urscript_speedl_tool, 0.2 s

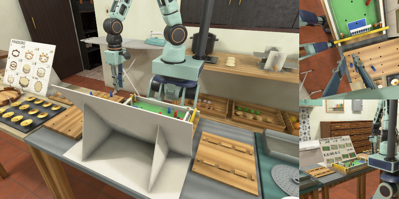R -157 368 778, 1 100 -1, -43 -1 -90, 26. Base. Camera 1296, 1 50 86, 100 -1 0

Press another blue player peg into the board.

speedl(in_tool([-0.182, -0.010, 0.036, 0.00, 0.00, 0.00]), a=5)
rq_move(207)
set_base([0.000, 0.000, 0.00])
